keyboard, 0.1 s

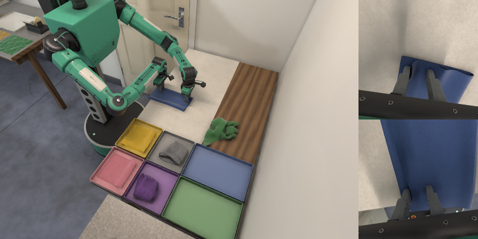R -120 997 1037, 0 100 0, -42 0 -91, 30. L 56 997 948, 0 100 0, -42 0 -91, 31. Base. Camera 1013, 0 79 61, 100 0 0

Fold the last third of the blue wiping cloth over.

R> a1 s2 x7 L> s1 x8
